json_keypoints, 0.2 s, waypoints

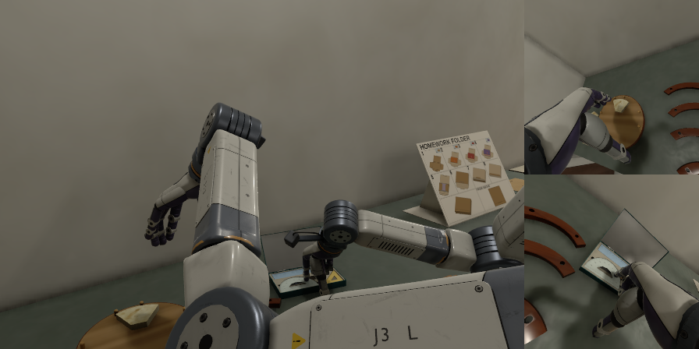R 542 -292 788, -4 4 -100, 72 -70 -6, 72, tips 15 -12 123, 15 107 123, 6 43 74, -10 40 66, -21 39 60. L 649 6 1016, 0 0 -100, -100 0 0, 96, tips 15 12 123, 21 -106 124, 4 -106 125, -13 -107 122, -28 -104 102. Base. Camera 232 476 1296, 48 -84 -26, -87 -49 -4
{"right": {"points": [547.4, -297.4, 908.1, 509.5, -260.2, 791.1, 575.3, -324.2, 785.6], "thumb": [15.0, -11.9, 123.1], "index": [14.9, 106.9, 123.2], "middle": [6.4, 43.1, 74.5], "ring": [-10.1, 40.2, 65.9], "little": [-21.1, 39.1, 59.7]}, "left": {"points": [648.8, 5.7, 1136.5, 590.8, 5.6, 1016.5, 706.8, 5.7, 1016.5], "thumb": [15.0, 12.0, 123.1], "index": [21.1, -105.6, 124.2], "middle": [4.0, -106.2, 125.3], "ring": [-12.6, -106.9, 121.5], "little": [-28.2, -104.4, 102.2]}, "base": [0.0, 0.0, 0.000]}

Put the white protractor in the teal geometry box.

{"right": {"points": [548.0, -297.8, 917.1, 509.9, -260.5, 800.2, 575.6, -324.5, 794.5], "thumb": [14.8, -12.1, 123.0], "index": [14.6, 106.6, 123.5], "middle": [6.4, 43.1, 74.6], "little": [-20.7, 39.1, 59.8]}, "left": {"points": [649.0, 5.6, 1136.4, 591.0, 5.6, 1016.4, 707.0, 5.6, 1016.4]}, "base": [0.0, 0.1, 0.000]}
